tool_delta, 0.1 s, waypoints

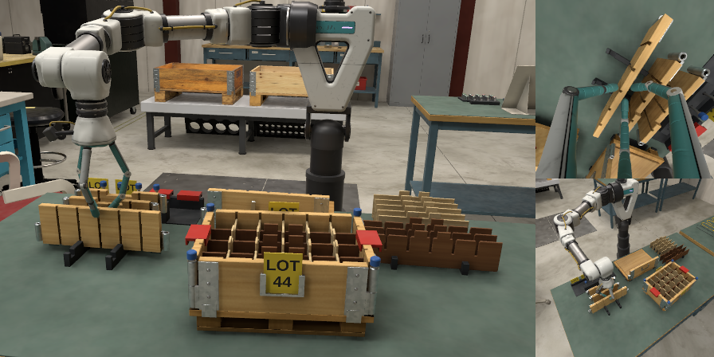R -348 405 1010, 0 100 0, 13 0 99, 27, tips 0 -21 198, 17 10 198, -17 10 198. Base. Camera 507, 1 31 95, 100 -2 0

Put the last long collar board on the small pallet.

R500501506500500500492t500508501i497499502m503498502 B500500500
